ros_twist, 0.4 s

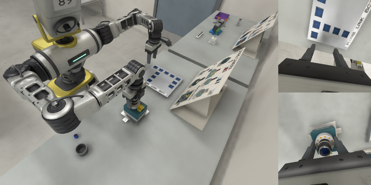R 397 41 89, 0 0 -100, 7 100 0, 57. L 293 368 107, 0 0 -100, 0 -100 0, 58. Base. Camera 637 -310 665, -34 55 -76, 82 57 5

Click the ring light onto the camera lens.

right_twist: {linear: {x: 0.001, y: 0.001, z: -0.010}, angular: {x: 0.00, y: 0.00, z: 0.00}}
right_gripper: {position: 0.047}
left_twist: {linear: {x: 0.000, y: 0.000, z: 0.000}, angular: {x: 0.00, y: 0.00, z: 0.00}}
left_gripper: {position: 0.058}
cmd_vel: {linear: {x: 0.000, y: 0.000}, angular: {z: 0.000}}
